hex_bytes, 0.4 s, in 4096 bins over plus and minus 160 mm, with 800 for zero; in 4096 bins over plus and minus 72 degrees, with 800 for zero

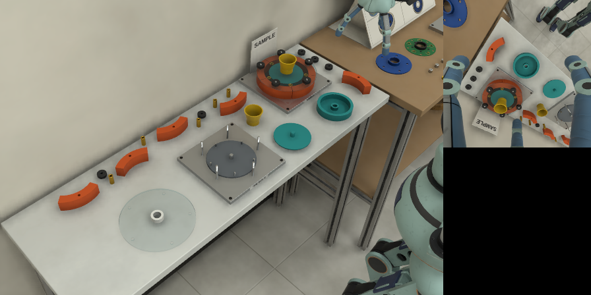R 415 838 1249, 0 100 0, -61 0 -79, 142, tips 0 -82 147, 71 41 147, -71 41 147. Base. Camera 1932, 0 72 69, 100 -1 0

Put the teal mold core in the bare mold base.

7E883485A8008008001FD8008768267647A783389C7A7833800800800
